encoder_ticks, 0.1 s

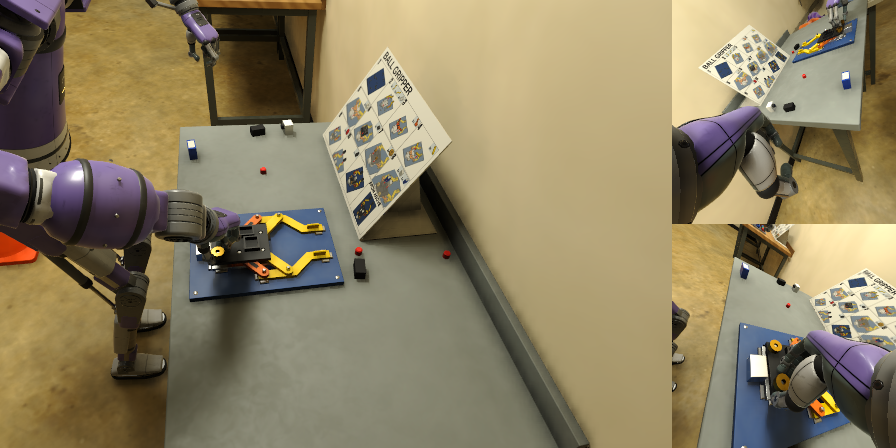R joints 72 93 -84 109 122 -37 -69, 341 -362 893, 0 0 -100, 52 85 0, 29, tips 15 25 124, 24 68 125, 6 69 125, -10 40 66. L joints 111 102 -111 129 94 -41 -26, 326 311 957, -1 0 -100, -70 72 1, 17, tips 17 -25 107, 17 -69 108, 6 -44 74, -10 -40 66. Torso joints 476. Base. Camera 384 -973 1575, 22 68 -70, 97 -21 10
2868,3111,1092,3284,3435,1632,1259,29,15,25,124,24,68,125,6,69,125,-10,40,66,3311,3209,790,3514,3113,1586,1750,17,17,-25,107,17,-69,108,6,-44,74,-10,-40,66,476,0,0,2048

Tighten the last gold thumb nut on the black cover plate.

2890,3028,1130,3175,3468,1390,1006,29,15,25,124,24,68,125,6,68,125,-10,40,66,3311,3209,790,3513,3114,1586,1750,17,18,-24,106,17,-69,108,6,-44,75,-10,-41,65,476,0,0,2048
